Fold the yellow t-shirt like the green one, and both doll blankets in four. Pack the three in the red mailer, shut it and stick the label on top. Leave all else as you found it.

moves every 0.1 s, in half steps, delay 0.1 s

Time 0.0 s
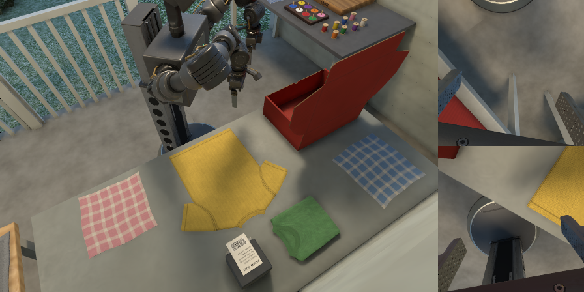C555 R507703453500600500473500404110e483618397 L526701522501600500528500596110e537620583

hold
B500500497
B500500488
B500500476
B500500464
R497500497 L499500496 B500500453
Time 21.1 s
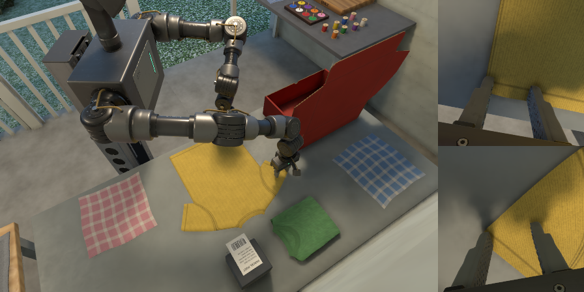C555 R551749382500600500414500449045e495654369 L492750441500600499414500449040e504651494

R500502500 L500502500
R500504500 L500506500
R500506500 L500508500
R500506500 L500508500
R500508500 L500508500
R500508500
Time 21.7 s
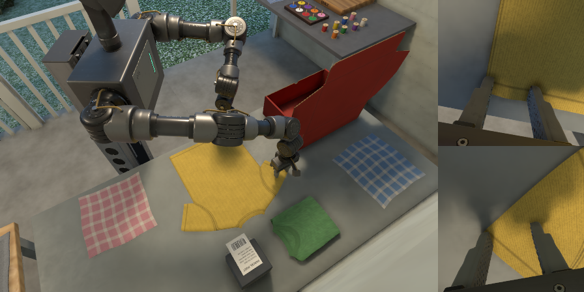C555 R551750382500600500414500449045e495655369 L492750441500600499414500449040e504652493

R500508500500500502500
hold
hold
L500506500
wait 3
R500506500500500500493 L500506500500500500494
R498506499 L498506499
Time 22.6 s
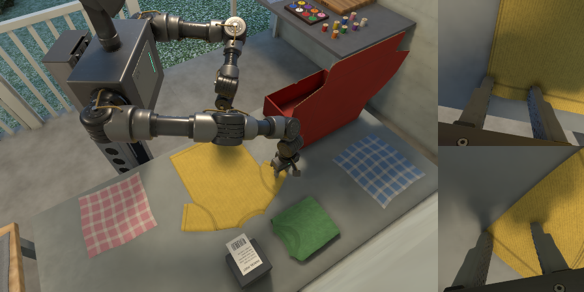C555 R551750382500600500414500449045e495655370 L492750441500600499414500449040e504652493

R495506497500500500490 L498508499500500500490
R495506497 L495508497
R495506497500500500490 L493506497500500500490
R493506496 L493506496
R495506495500500500497 L495506497500500500490
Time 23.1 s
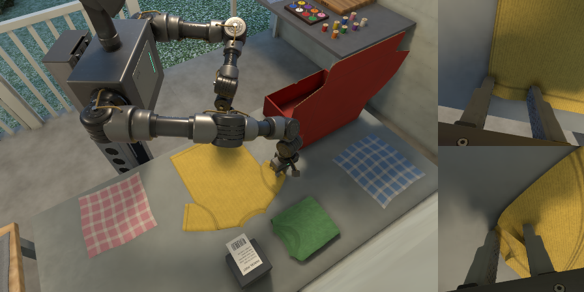C555 R551750382500600500414500449025e495654368 L491750440501600499414500449032e504652493

R493508496 L495508497500500500490
R495508497499500502493 L496508499500500500491
R493506496 L496506499
R495508497500500500495 L496506499500500502497
R493508496 L495508497
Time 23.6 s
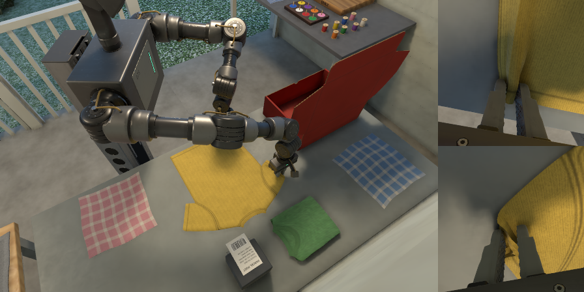C555 R549750381500600500414500449015e495654366 L490750440501600499414500449013e504652492

R493508496500500500497 L495508497500500500496
R493506496 L493506497
R495506495500500502495 L493506497
R495508495 L493508497
R495508495
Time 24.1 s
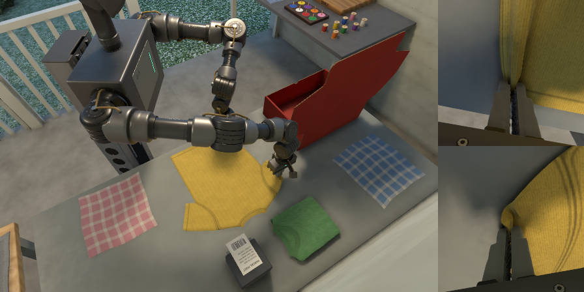C555 R548750380500600500414500449003e495653363 L489750439501600499414500449004e504652491

L495506497
R497506497
R497506497
hold
hold
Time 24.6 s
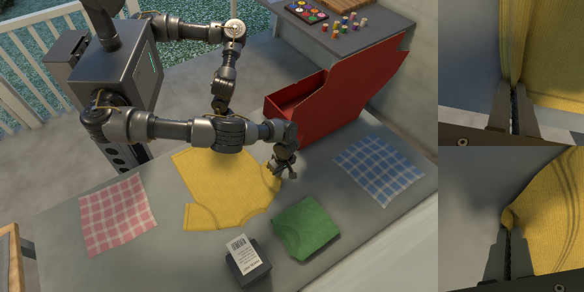C555 R548750380500600501414500449003e495652361 L488750439501600499414500449004e504652491

R500508498
hold
R500508500
hold
hold
R498498499500502498500 L498504499500500500500
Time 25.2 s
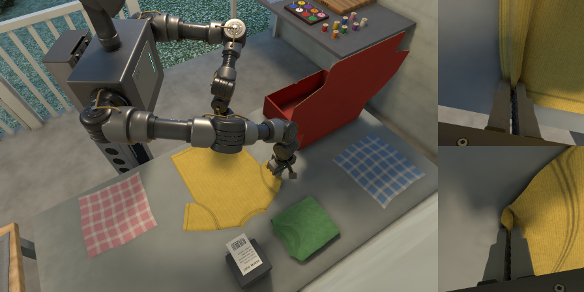C555 R548750380500600500414500449003e495652362 L488750439501600499414500449004e504652491

R495486497501502496500 L498500499502500500500
R493470496503502495500 L498496499503500497500
R490456494504502493500 L497490497503500495500
R486450493506502490500 L495486497503500493500
R481452490506502490500 L493484497503500493500
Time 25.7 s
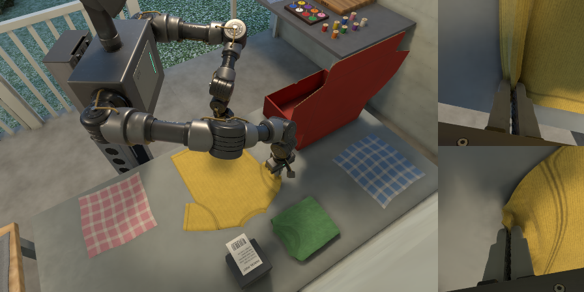C555 R546744379505600502413505450003e494647354 L488749439503600501414503449004e504651489

R478454487506504492500 L493486497503500495500
R476458485507504494500 L495486497503500495500
R472462484505502495500 L495488495503500495500
R469464483504502493500 L492488494503500495500
R465466481504502493500 L490490494503500495500e496482474
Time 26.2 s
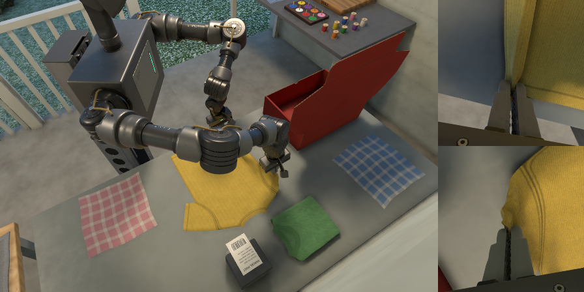C555 R540733375511599507413513453003e489638338 L486745438508600503414508449004e503648485

R464470480504502493500 L491490496503500495500e494476475
R462476478504502493500 L490490494503500495500e493474471
R462480476504504493500 L488492494503500497500e494476473
R460484477504502493500 L488494494503500497500
R457486475507502494500 L488496494503500495500
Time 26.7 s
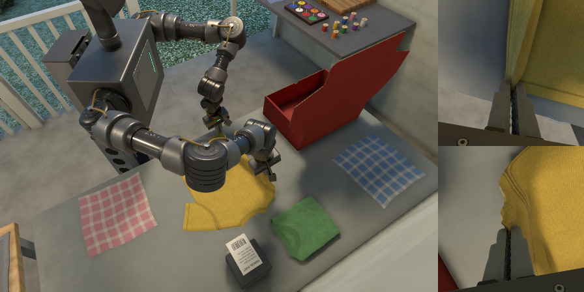C555 R531727370518598510413521455003e481633324 L484743436511599506414513450004e502643478

R457490475507502494500 L488498494503500495500
R457494475504502493500 L488498494503500495500
R458500477504502493500 L490500494503500495500
R458506477504502493500 L490500494503500495500
R457510475506502492500 L488502494503500495500
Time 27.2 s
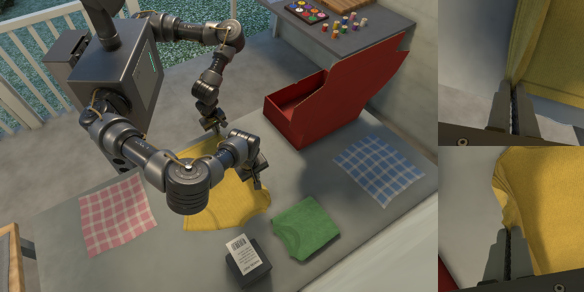C555 R520725364524596514414528458003e472632310 L481743435515598508415517450004e500642472

R459512475506502492500 L488502494503500495500
R460516477506504492500 L488504494503500495500
R462520478504504493500 L490506494503500495500
R462526480504502493500 L491508496
R464530480504502493500 L491508496501500496500
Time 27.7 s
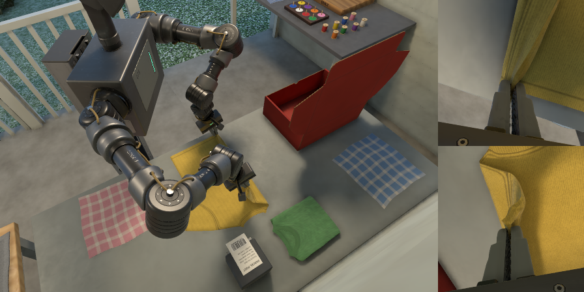C555 R510729358531594517415535461003e461637299 L479744433519598511416522451004e498643466

R467534481506502492500 L491508496503500495500
R469538483506502492500 L493508496503500495500
R474540484506502492500 L495510495503500495500
R478542487506502492500 L495512497503500495500
R484544491508504490500 L496512499504500493500
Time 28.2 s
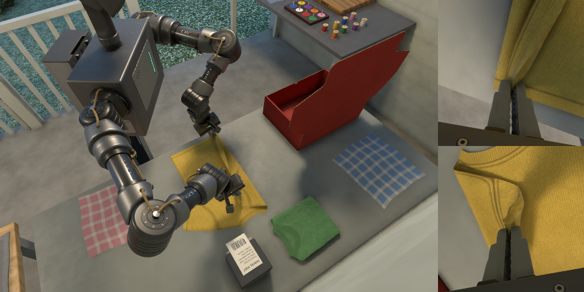C555 R503738353537591521417542464003e450645291 L477746432523597513417526451004e496645460

R486544493508504490500 L496512499
R490536494506502492500 L496510499503500495500
R493528497505502495500 L498508500503500495500
R498516499 L500506500
hold
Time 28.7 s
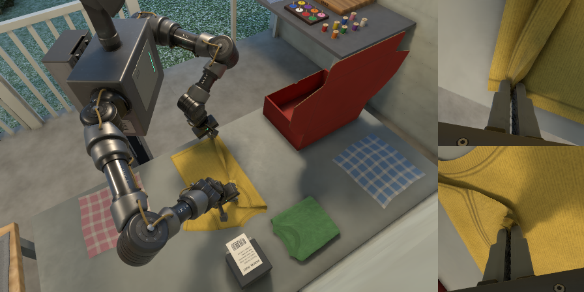C555 R500748352542587525418549469003e443654288 L476748432527595515418531452004e493648455

hold
hold
R500500502500500498500
hold
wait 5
R498498499499500502514 L498500500499500502500
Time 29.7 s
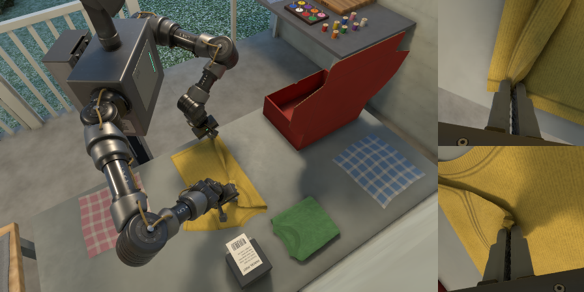C555 R500748352543587525419549469003e443655287 L476749432527595515418531452004e493648455

R498498499496500507507 L496500499499500504506
R496498499494498512500 L495500497497500505500
R493500497493498514508e530480516 L493500497496500507510
R491500496491500514500 L493498496496500507500
R491500496489500515514 L491496496496500507507
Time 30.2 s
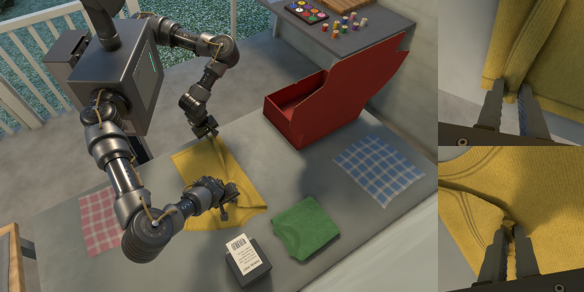C555 R499748351536591522416542466010e446652289 L475748431523596513417527451018e494648457

R489498496490500517500 L490496494496500507500
R490498494490500517507 L491498496496500507507
R490498494491500516500 L491500496496500507500
R493498496491500514504 L491500498496500507503
R493498497493500512500 L493498497497500507500
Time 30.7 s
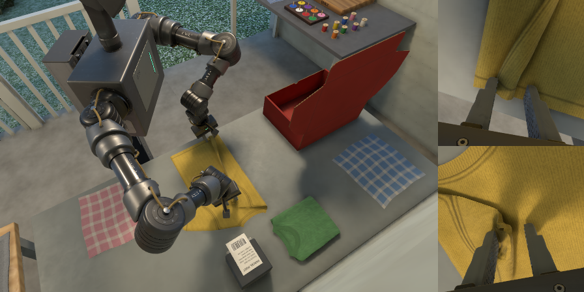C555 R497747350524596514411527463035e454648294 L473748430517598510415520450035e495648460

R495498497494500510500 L493498497
L497498497499500502500
R498500499499500502500 L498500499
hold
hold
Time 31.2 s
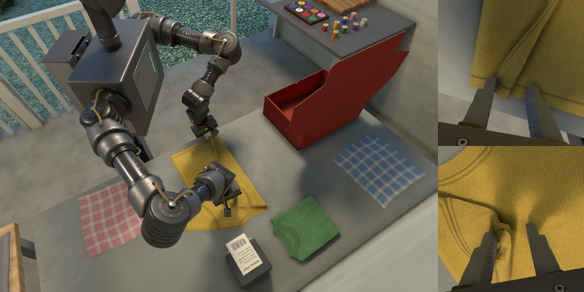C555 R496747349518598511410521462035e458646296 L472748429515599508415517450035e496648462

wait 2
R494502499497498505505 L495500495497498505505
R485504499493496512500 L489502490494498510500
R479504497488494519500 L485504487491500516500
R472504494487492522500 L482504484490500519500
R470502495491494514500 L480502484
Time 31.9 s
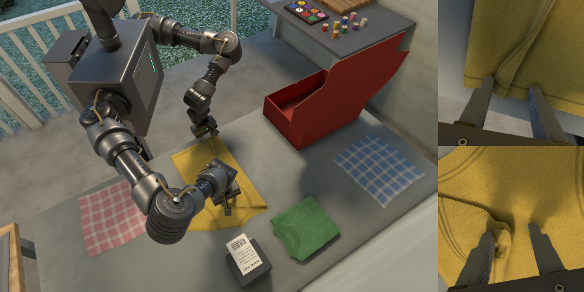C555 R493748349511599507409513460040e461645299 L470748428509599505414510449040e497649465

R470500495 L478500485497500505500
R470500493 L478500485
R468500493 L480500484
R472500496 L481500488
R476500495 L484500491
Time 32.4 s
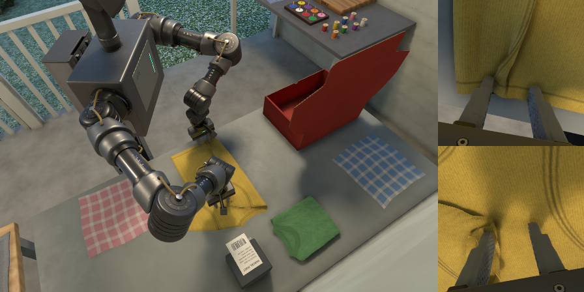C555 R486748347505600503410506457040e461645299 L465748424503600503414504449040e497651464

R480498494e484508485 L486498493
R482496494e482510486 L488496493
R486492493e485504487 L488492493
R488488493e487496489 L488486494
R490480492498500500500e488494491 L491480496
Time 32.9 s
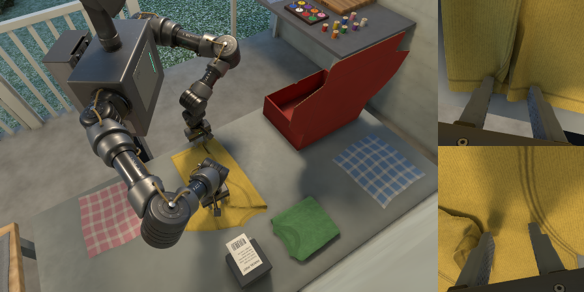C555 R481747346505600503410506457040e457646296 L462748422503600502414504449040e495651461

R488474494e488488493 L491474496
R491470496e488482493 L493470496
R493470496e490480494 L493468496
R493474497 L495472497
R496478499 L498478499
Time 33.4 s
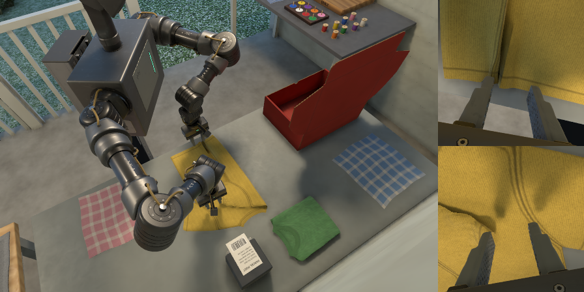C555 R479741344505600503410505457040e454643293 L459741421503600502414504449040e495646459

R498488500 L500488500
hold
hold
hold
hold
L498500500 B498500496
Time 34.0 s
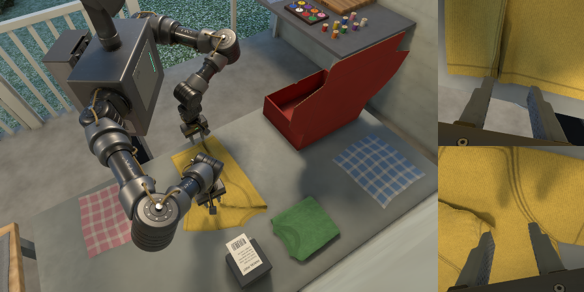C555 R478738344505600502410505457040e453641293 L459738420503600502414504449040e495644459

B494500483
R498498499 B487500464
R493498496 L495498497 B481501447
B478501437
B478501436
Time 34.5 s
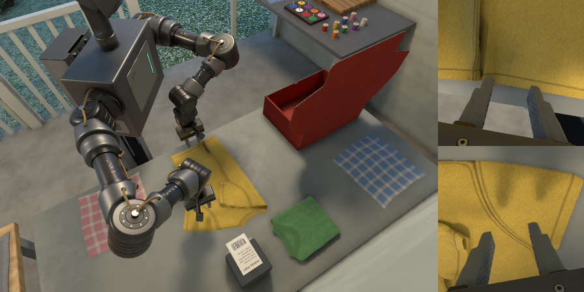C555 R465738337504600502406505465040e435641288 L453739415503600502410503457040e491644450

B480501444
B483501455
B490500473
R504500501
L504500501
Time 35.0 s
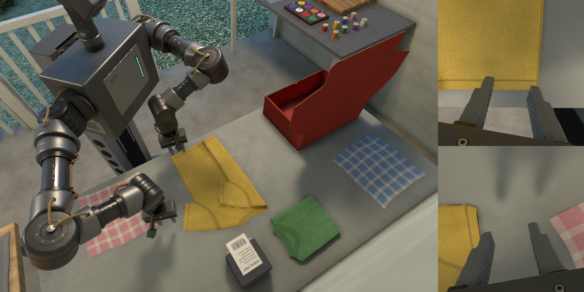C555 R435738326505600501402506483040e397641283 L437738404504600501403504474040e482644432

hold
L502500501
hold
hold
hold
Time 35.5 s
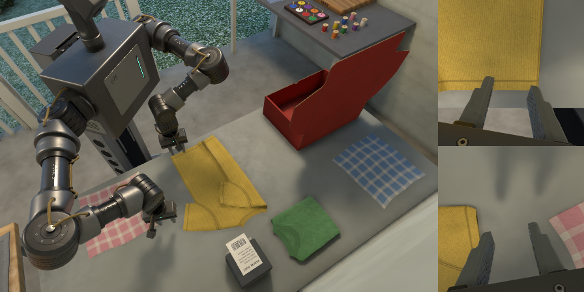C555 R435738326505600501402505483040e398641284 L438738405504600501403504474040e483644432

R502500501
hold
hold
hold
R502500500500508500500
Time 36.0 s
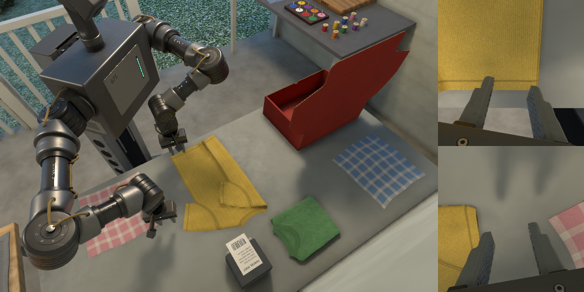C555 R436738326505600501402505483040e398641284 L438738405504600501403504474040e483644432

R504500501500518500500 L500500500500498500500
R508500500500528502500 L499502502
R509500502500534502500 L497502503500496500500
R511500502500540502500 L497502503499496502500
R510500500500542502505 L498502500499496502500
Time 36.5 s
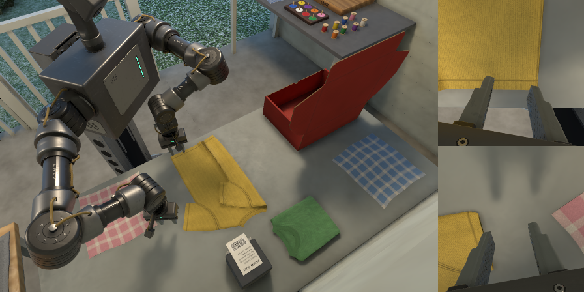C555 R437738326505600501400505500040e399641284 L438739405504600502404504473040e483644432

R510500500500540502500 L498502500
R510500500500540500500 L498502500500496500500
R511502502500540500497 L496502501500496500500
R511502502500542502500e516496507 L496502501500496500500
R511500502502540501500e514496507 L499502502500496502500
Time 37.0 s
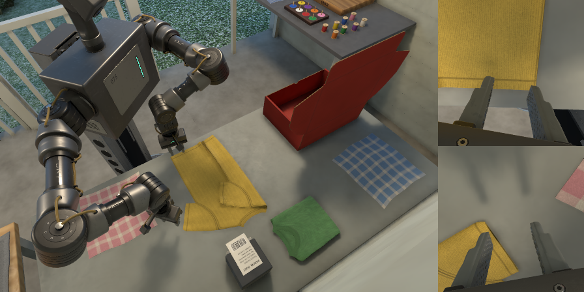C555 R439739326504600500406503534045e402642285 L437739405503600501405503469040e483645432

R510500500500540502500e509494502 L499502502499496502500
R510500500500540502500 L498502500498496500500
R509504502500540502500 L496504501500496500500
R511502502500540500500 L498502500500496500500
R511502502500542500505 L498502500500496502500
